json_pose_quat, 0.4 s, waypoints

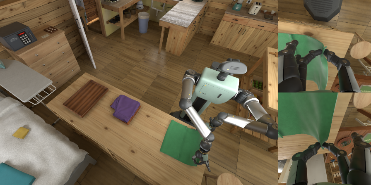R 673 122 100, 38 19 -90, -12 98 15, 1, tips 0 -19 144, 23 78 145, 0 -1 145, -23 86 142. L 367 100 105, 0 -4 -100, -6 100 -4, 1, tips 0 5 145, 23 -77 145, 0 -14 146, -23 -77 145. Base. Camera 1085 -239 1312, -53 -29 -80, -50 87 2
{"right": {"position": [0.673, 0.122, 0.100], "rotation": [0.200, -0.046, 0.975, 0.089], "gripper": 0.001, "thumb": [0.000, -0.019, 0.144], "index": [0.023, 0.078, 0.145], "middle": [0.000, -0.001, 0.145], "ring": [-0.023, 0.086, 0.142]}, "left": {"position": [0.367, 0.100, 0.105], "rotation": [0.000, -0.029, 0.999, -0.018], "gripper": 0.001, "thumb": [0.000, 0.005, 0.145], "index": [0.023, -0.077, 0.145], "middle": [0.000, -0.014, 0.146], "ring": [-0.023, -0.077, 0.145]}, "base": [0.000, 0.000, 0.000]}

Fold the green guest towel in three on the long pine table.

{"right": {"position": [0.676, 0.078, 0.133], "rotation": [0.185, -0.044, 0.978, 0.088], "gripper": 0.000, "thumb": [0.000, 0.001, 0.135], "middle": [0.000, -0.028, 0.126], "ring": [-0.023, 0.087, 0.141]}, "left": {"position": [0.370, 0.055, 0.140], "rotation": [-0.001, -0.029, 0.999, -0.018], "gripper": 0.000, "thumb": [0.000, -0.016, 0.132], "index": [0.023, -0.078, 0.145], "middle": [0.000, 0.018, 0.128], "ring": [-0.023, -0.078, 0.145]}}
